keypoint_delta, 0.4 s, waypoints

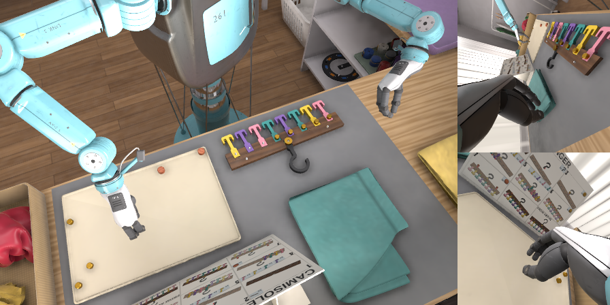R -279 804 251, 0 100 0, 29 0 -96, 21, tips 15 29 124, 24 65 125, 6 65 125. L 422 734 539, 18 86 -48, 86 11 51, 10, tips 15 -34 124, 21 -59 125, 4 -59 125. Base. Camera 880, -4 87 49, 100 5 0

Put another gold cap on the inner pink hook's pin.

R378523410498501494502501505t500500500i500500500m500500500 L500500500504501502497500497t500500500i500500500m500500500 B500500500
